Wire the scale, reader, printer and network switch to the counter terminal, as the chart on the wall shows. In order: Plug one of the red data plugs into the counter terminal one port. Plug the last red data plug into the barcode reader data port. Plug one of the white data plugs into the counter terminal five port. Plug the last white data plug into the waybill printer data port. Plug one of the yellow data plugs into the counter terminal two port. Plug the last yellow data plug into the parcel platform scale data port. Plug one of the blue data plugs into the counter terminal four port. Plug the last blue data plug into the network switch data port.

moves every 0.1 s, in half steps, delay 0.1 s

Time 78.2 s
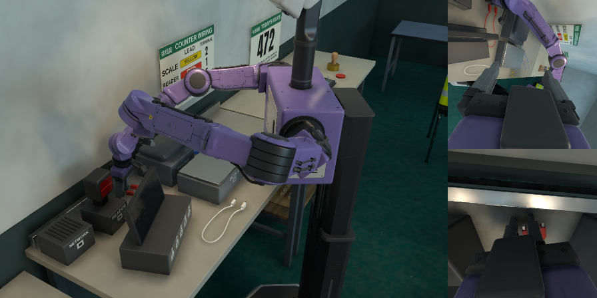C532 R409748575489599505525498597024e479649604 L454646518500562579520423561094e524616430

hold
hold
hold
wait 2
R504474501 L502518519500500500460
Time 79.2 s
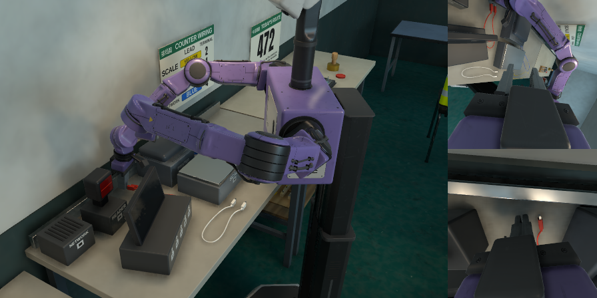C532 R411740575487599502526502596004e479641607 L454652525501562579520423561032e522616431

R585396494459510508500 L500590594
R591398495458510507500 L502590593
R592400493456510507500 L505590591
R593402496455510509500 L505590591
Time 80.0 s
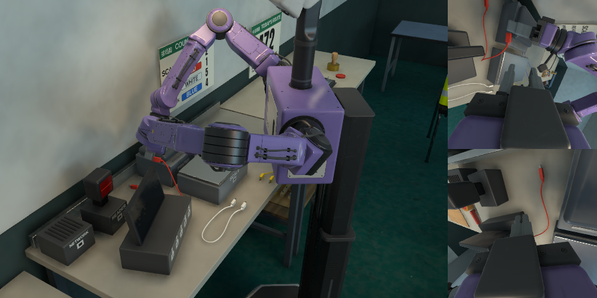C532 R438707574474588461534546582004e498608639 L455681555501562578520423561032e503619447

R567430494466506507500 L502564566
R544456495 L501540543
R524478495
hold
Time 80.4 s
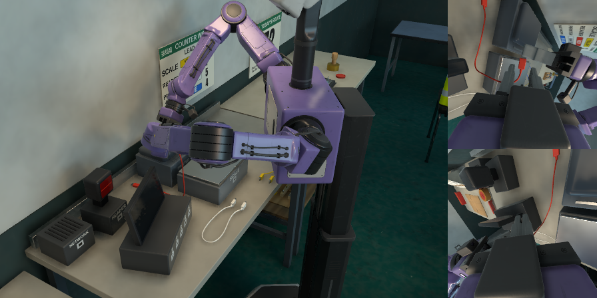C532 R448697574470579447534561572004e511605653 L456691565501562578520423561032e495623456

L500502500
hold
hold
hold
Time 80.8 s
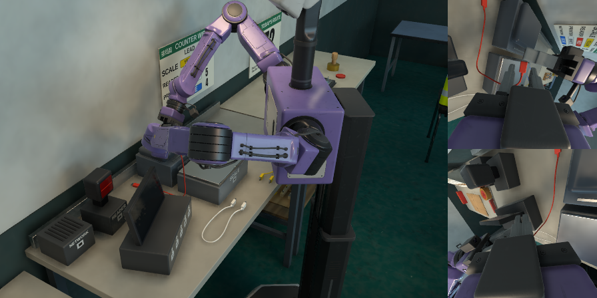C532 R449696574470579447534561571004e512605654 L455692565501562579520423561032e495624457

L507510516
L512522529
L516530540
L517532543
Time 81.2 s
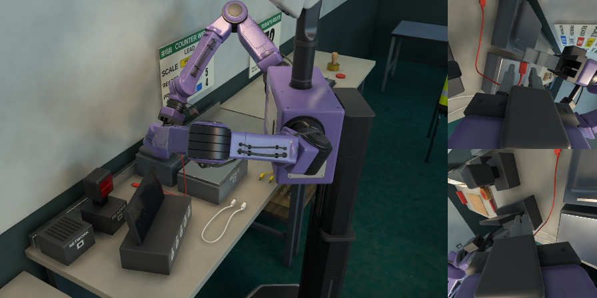C532 R449696574470579447534561571004e512605654 L457694568501562579520423561032e494624458

L512522531502500502500
hold
hold
L502500500500500500500
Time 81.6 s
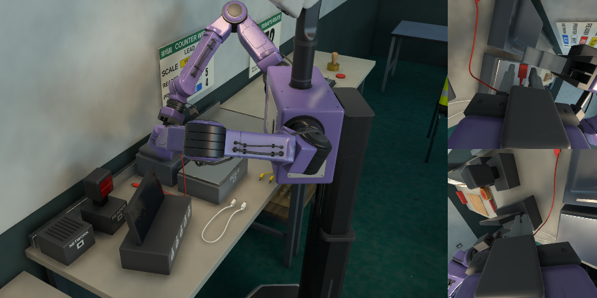C532 R449696574470579447534561571004e512605654 L458697573500562579520423560032e491626462

hold
L500500500500500500468
L500500500
hold
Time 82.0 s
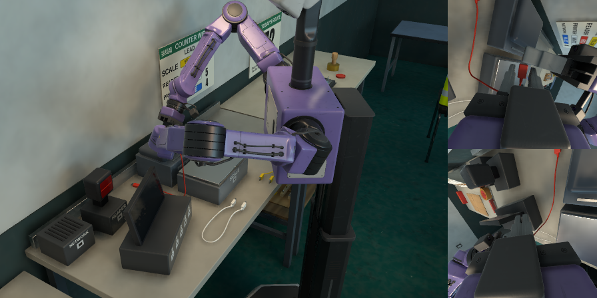C532 R449696574470579447534561571004e512605654 L458697573500562579520423560017e491626462

hold
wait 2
R500500500498500500517
hold
hold
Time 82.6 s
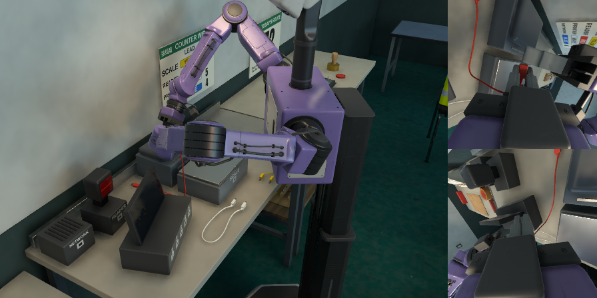C532 R449696574470579447534561571020e512605654 L459697573500561579520423560016e491626462

hold
R505490507
R512472521
R505470534508500500504 L508504500498504502500
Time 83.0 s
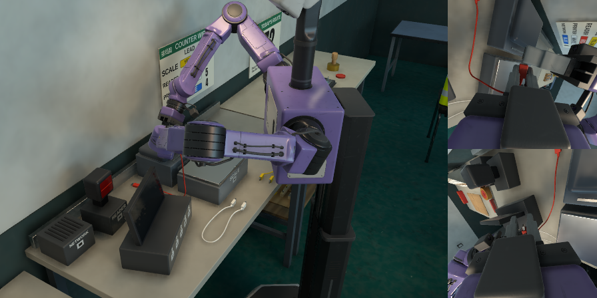C532 R449696574470579446534562571021e512606655 L458697573500561579520423560016e491626462

R485486540519498496500 L521510498494512507500
R459518536532496495500 L538520496491522514500
R435550525539494492500 L548528494489528520500
R421572516542492493500e415506412 L557534492487534524500
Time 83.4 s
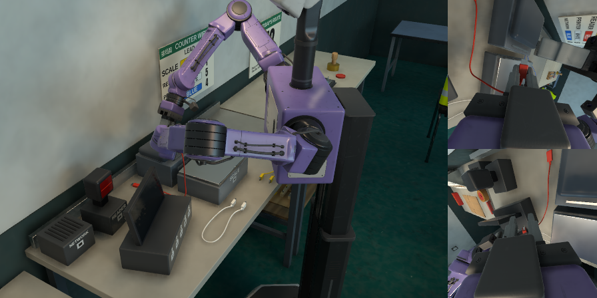C532 R448693580471583452535555576025e514604655 L461698573502563577526425561016e491625463

R414582510543492491500 L559536492486536526500
R412584508542492493500 L565534494486538526500
R414582508542492493500 L566534496486538526500
R417582507544492493500 L567534494484538527500e501478525
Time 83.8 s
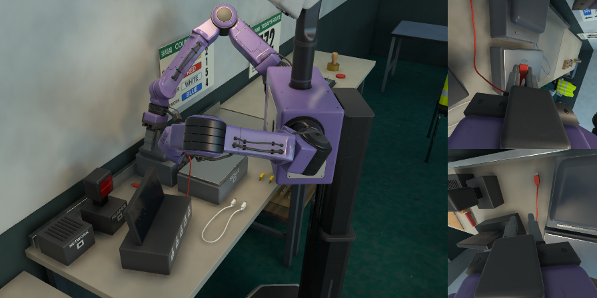C532 R434706582478593472533534588025e500606641 L470704571507569572547434559016e491623465

R415586506544492493500 L565534494484538527500e501474533
R419592505542494495500 L565534494484536527500
R427598505536494495500 L562534495486536526500
R443596506527496498500 L558534496487534524500
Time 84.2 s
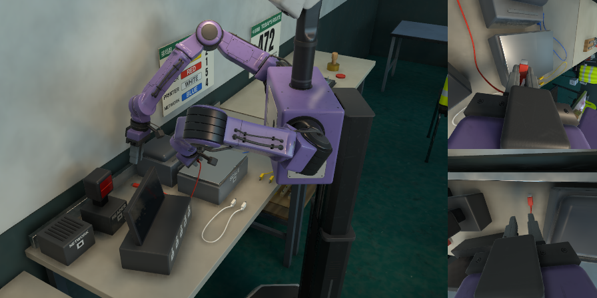C532 R421720583483598494530511595025e487616623 L481710570511576564568448551016e492619469

R462588506516496499500 L552530497488530520500
R479568504 L539522498491522514500
R491540504 L523512499494512509500
R498518502
